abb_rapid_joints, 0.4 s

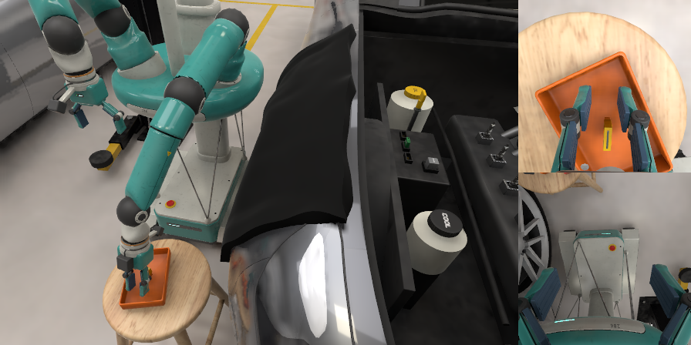R joints -25 36 110 -26 45 45, 436 -45 490, 0 0 -100, 0 -100 0, 96. L joints 0 93 45 -39 26 21, 687 99 187, 34 -5 -94, -15 -99 0, 30. Torso joints 416. Camera 985 484 952, -71 -15 -69, -21 98 1
T_ROB_R: MoveAbsJ [-24.7,36.3,110.2,-25.9,45.3,45.0], vmax, fine, tool0;
T_ROB_R: g_MoveTo 96.0;
T_ROB_L: MoveAbsJ [-0.3,93.1,45.4,-39.0,26.1,20.9], vmax, fine, tool0;
T_ROB_L: g_MoveTo 30.1;
Set_torso [415.9];

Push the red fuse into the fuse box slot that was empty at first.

T_ROB_L: MoveAbsJ [-1.2,87.8,52.4,-40.1,25.4,22.8], vmax, fine, tool0;
